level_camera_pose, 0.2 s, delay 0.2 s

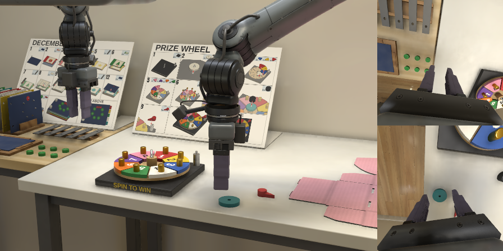R 65 367 1016, 0 100 0, 10 0 99, 58. L -292 309 1371, 0 100 0, 91 0 -41, 29. Base. Camera 421, 0 24 97, 100 1 0
R516592504500600500510500599058 L427577593500600500591500459029 B500500500

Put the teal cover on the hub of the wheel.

R520595502500600500515500599058
